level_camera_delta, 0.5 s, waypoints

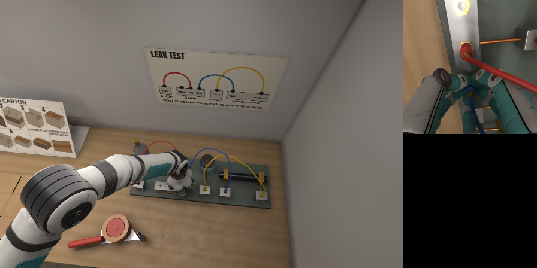R -84 983 343, 2 100 1, 91 -2 42, 9, tips 0 -11 144, 12 -3 144, 8 10 145, -8 10 144, -11 -4 144. Base. Camera 1069, 0 85 53, 100 0 0

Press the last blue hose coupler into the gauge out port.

R500510499500500500517t500525481i465511468m477470467r522470469l535512469 B500500500
